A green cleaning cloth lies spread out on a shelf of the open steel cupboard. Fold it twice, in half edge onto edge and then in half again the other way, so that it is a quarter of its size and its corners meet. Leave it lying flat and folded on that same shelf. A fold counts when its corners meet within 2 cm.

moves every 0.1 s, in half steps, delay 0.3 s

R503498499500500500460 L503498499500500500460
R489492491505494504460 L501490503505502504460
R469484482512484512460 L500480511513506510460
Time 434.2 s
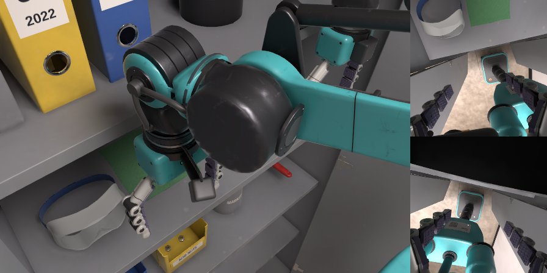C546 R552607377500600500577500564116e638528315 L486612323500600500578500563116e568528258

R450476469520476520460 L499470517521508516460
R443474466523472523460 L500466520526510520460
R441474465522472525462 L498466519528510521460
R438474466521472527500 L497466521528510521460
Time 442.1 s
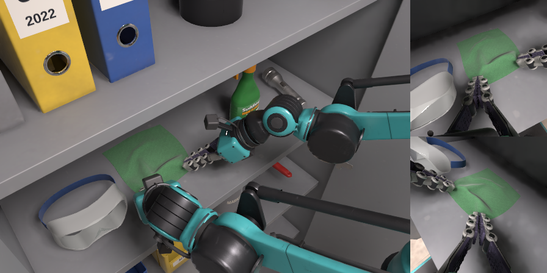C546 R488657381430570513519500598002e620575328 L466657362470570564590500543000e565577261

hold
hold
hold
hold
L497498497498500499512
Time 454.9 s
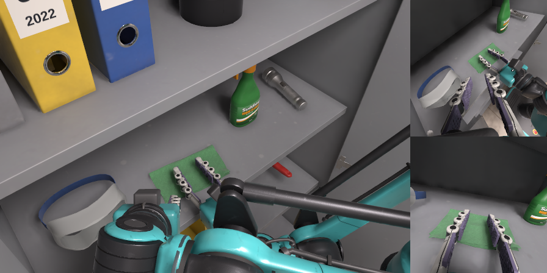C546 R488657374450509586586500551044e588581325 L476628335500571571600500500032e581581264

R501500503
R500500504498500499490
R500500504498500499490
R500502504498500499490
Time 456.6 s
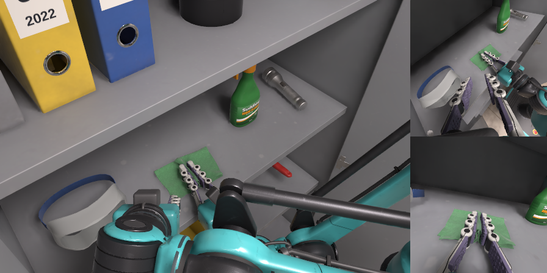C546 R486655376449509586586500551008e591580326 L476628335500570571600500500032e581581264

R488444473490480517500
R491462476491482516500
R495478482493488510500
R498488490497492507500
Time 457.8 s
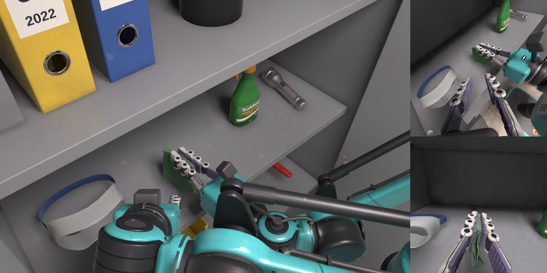C546 R483638370435509576576517563008e609576327 L477628335500570571600500500032e581581264

hold
hold
hold
R517504512491500509500
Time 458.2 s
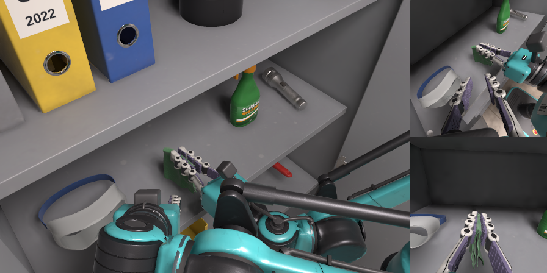C546 R484638370435509576576517563008e609576327 L477628335500570571600500500032e581581264

R530510522485500520500
R543518532477500527500
R546520535475500531500
R549522537474500530500
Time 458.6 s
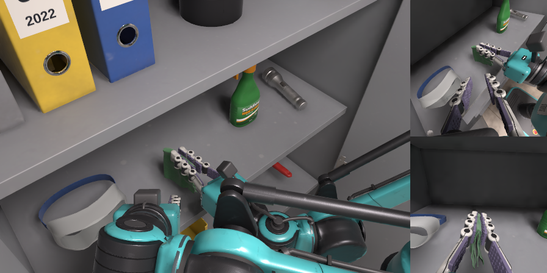C546 R485639371435509576576521562008e610576328 L476628335500570571600500500032e581581264

R549524537475500531500
R550526540474500530500
R550530540473500532500
R552534540473500532500
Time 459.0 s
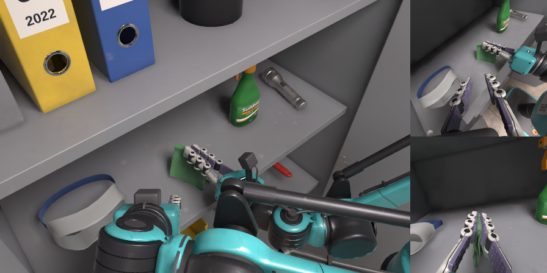C546 R492643377434508574570543558007e613575328 L477628335500570571600500500032e581581264

R551538538475502531500
R547536536477502527500
R541532531479500523500
R528522521485500515500
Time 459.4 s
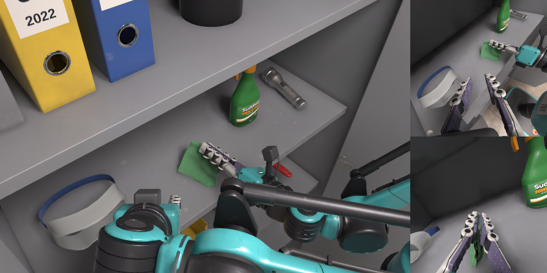C546 R501649384432506573559564550006e612576329 L477628335500570571600500500032e581581264

R517512510492500508490
hold
hold
hold
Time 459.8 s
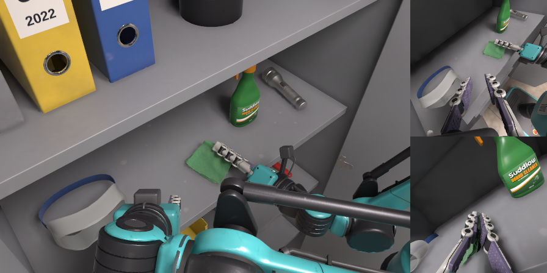C546 R507654389431506572550576542006e608576331 L477628335500570571600500500032e581581264

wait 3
R502492501499500502510
R502488501499500502522
R501484498
R502482496500500500536
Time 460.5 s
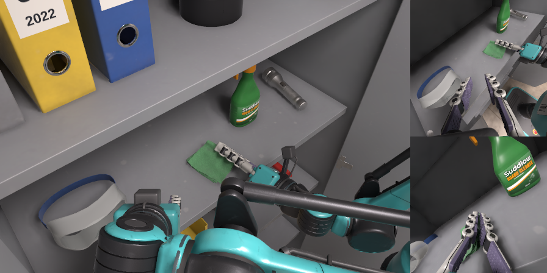C546 R507655389431506572550576541004e608576331 L477628335500570571600500500032e581581264

R502482496
R501484498501500498505
R505488502504500495500
R512492507509500491500
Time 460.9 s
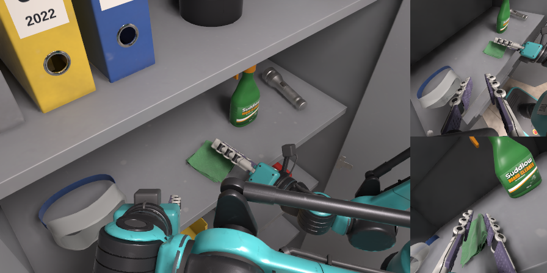C546 R507653389431506572550577541040e612576330 L477628335500570571600500500032e581581264

R525494518515500485500
R539492526518500479500
R551480527519500478500
R559466524518500479500
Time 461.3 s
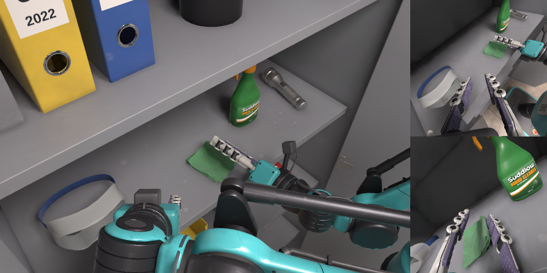C546 R508651390432506573552573543044e615575329 L477628335500570571600500500032e581581264

R560446509513500486500
R552434492
R541432481
R533440480
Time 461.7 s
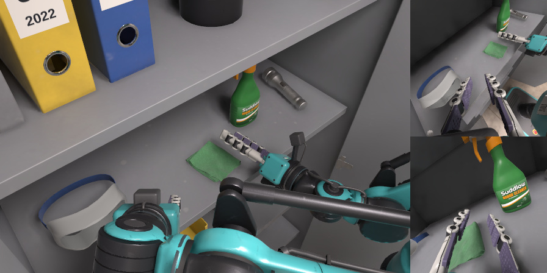C546 R516648395432507573561561550044e631576324 L477628335500570571600500500032e581581264

R520458485
R510476491
hold
hold
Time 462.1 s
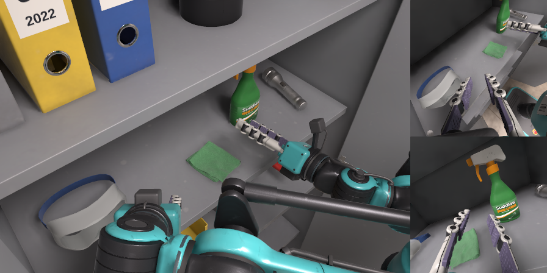C546 R523637392432508573563559551044e653582318 L477628335500570571600500500032e581581264

hold
hold
hold
hold
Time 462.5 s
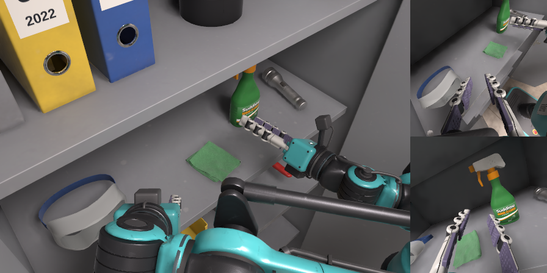C546 R523636392432507573562559551044e654583317 L477628335500570571600500500032e581581264

R502496496
hold
hold
hold
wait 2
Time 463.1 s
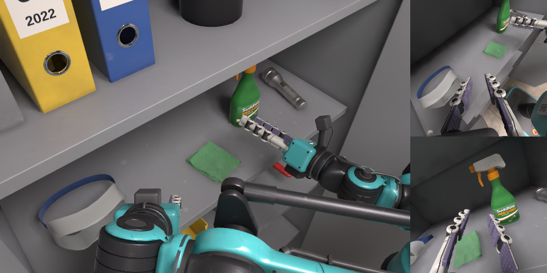C546 R523635391432507573562559551044e654583318 L477628335500570571600500500032e581581264

hold
hold
hold
hold
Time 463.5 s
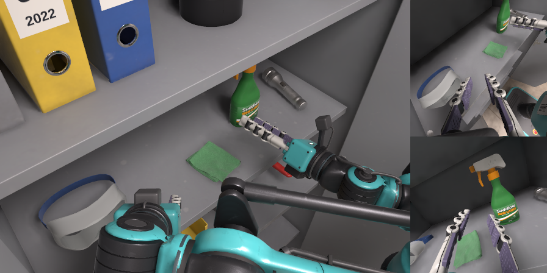C546 R523635391432507573562559551044e654583318 L477628335500570571600500500032e581581264

hold
hold
hold
hold
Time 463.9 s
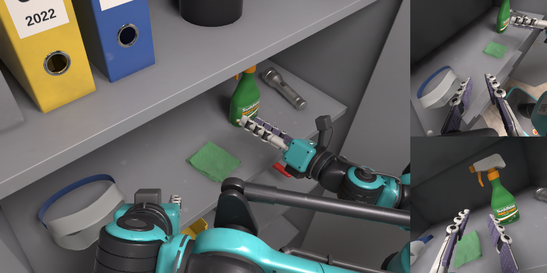C546 R523635391432507573562559551044e654583318 L477628335500570571600500500032e581581264

done
